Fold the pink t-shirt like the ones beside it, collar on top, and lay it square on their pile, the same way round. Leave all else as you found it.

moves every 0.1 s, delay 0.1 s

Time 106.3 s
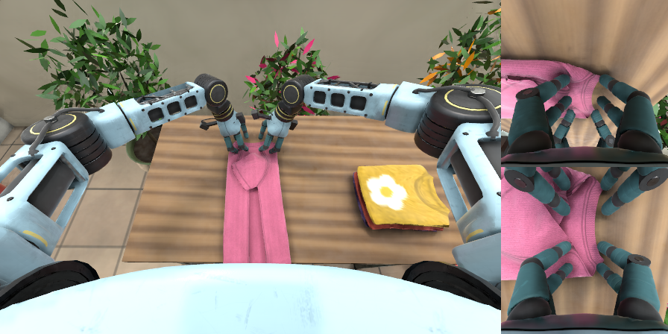C561 R515637352470595497500504600036t519474631i519526631m481526631r481473631e583559302 L493637352531595496500504600040t519528631i519472631m481472631r481528631e424571300 E500560

R500503495t500506500i500495500r500505500 L499503496t500495500i500505500m500505500r500495500
R500503494t500506500i500495500m500494500r500505500 L499503495t500495500i500505500m500505500r500495500
Rt500506500i500495500r500505500 L499503496t500495500i500505500m500505500r500495500
R501503496t500506500i500495500r500505500 Lt500495500m500505500r500495500
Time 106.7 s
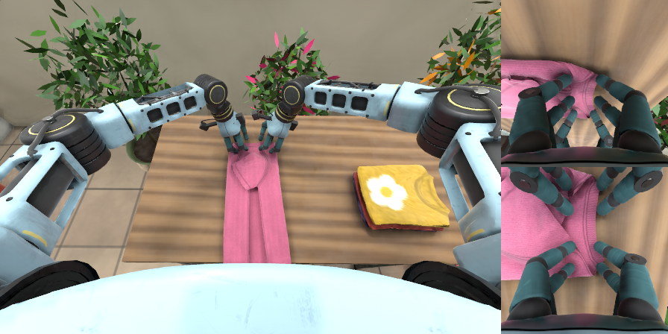C561 R515637351469595497500503600022t519482631i519520631m481526632r481477631e584558302 L493637351531595496500505600031t519523631i519475631m481478631r481522631e423571300 E500560

Rt500506500i500495500m500494500r500505500 Lt500494500i500504500m500505500r500495500
Rt500506500i500495500m500494500r500505500 Lt500494500i500504500m500505500r500495500
Rt500506500i500495500m500494500r500505500 Lt500494499m500505500r500495500
Rt500506500i500495500m500493500r500505500 Lt500494499i500504500m500505500r500495500
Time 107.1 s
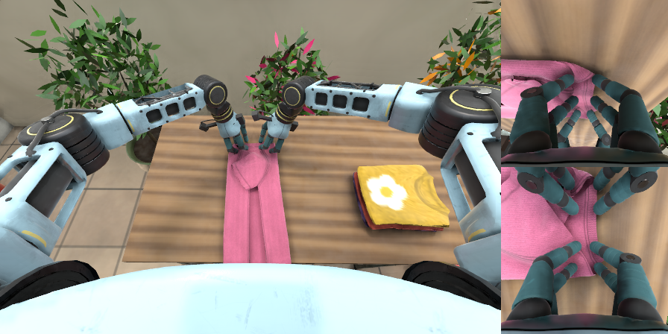C561 R515637350469595497500503600009t519489631i519514631m481522632r481481631e584558302 L493637351531595496500505600023t519517632i519478631m481484631r481516631e423571300 E500560

R500502499t500506500i500495500m500493499r500506500 L500502499t500494499m500505500r500495500
Rt500506500i500495500m500493499r500506500 Lt500495500i500504500m500505500r500495500
Rt500505499i500495500m500493499r500506499 Lt500495500i500499500m500505500r500495500
Ri500494499m500494499r500501499 Lt500495500m500505500r500495500
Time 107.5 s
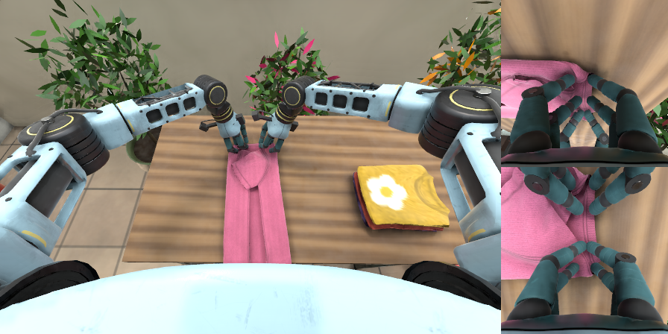C561 R515637350469595496500504600000t519496632i519510632m481517632r481484632e584558302 L493637351531595496500505600016t519512631i519479631m481490631r481511631e423571300 E500560

Ri500493499m500494500 Lt500494500m500505500r500495500
Ri500492499m500495500 Lt500494500m500505500r500495500
Ri500492499m500495500 L499503499500500500500t500494500i500499501m500506500r500494500
Ri500492498m500494500r500501500 Lm500505499r500495499
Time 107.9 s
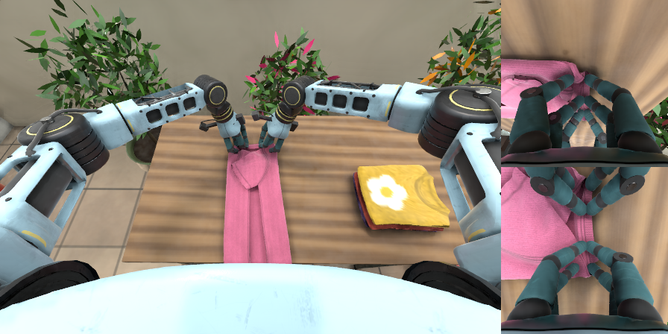C561 R515637350469595496500504600000t519496632i519509633m481511631r481484631e584558302 L493637351531595496500504600012t519506632i519477631m481493632r481507632e422571300 E500560

Lt500491495i500513496m500516492r500485492
Rm500494500 Lt500483490i500527490m500528483r500472483
Rm500494500 Lt500480487i500534484m500535475r500465475
Rm500493500 L500501499
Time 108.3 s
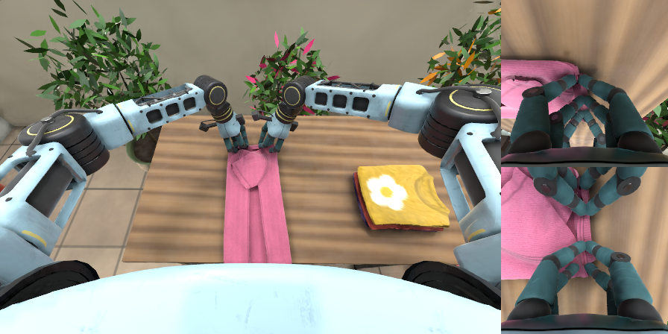C561 R515637350469595496500504600000t519495632i519508634m481507632r481484631e584558302 L493637350531595495500505600000t518499629i519482629m481495632r481505632e423571300 E500560

Rt499510495i500483492m500488494r500512496
Rt499518490i500471483m500478485r500524489
Rt500525484i500462473m500470476r500533481
Rm500471478
